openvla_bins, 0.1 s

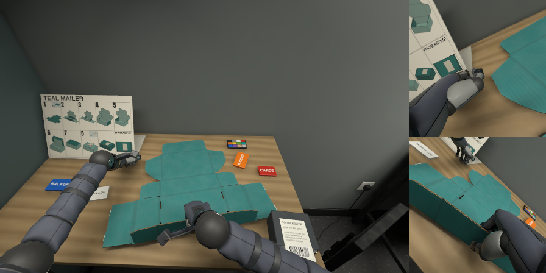R -43 289 597, -8 78 62, -27 -62 74, 0, tips 15 37 124, 21 49 125, 4 49 124, -13 47 122, -28 88 110. L -322 155 837, 17 74 66, 20 63 -75, 0, tips 53 -89 73, 23 -80 105, 4 -84 111, -13 -78 106, -32 -68 91. Base. Camera 1522, 0 -77 -64

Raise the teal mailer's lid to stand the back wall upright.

128 127 127 128 127 129 0 128 128 128 128 128 128 128 128 128 128 128 128 128 128 128 128 128 128 128 128 128 0 128 128 128 128 128 128 128 128 128 128 128 128 128 128 128 128 128 128
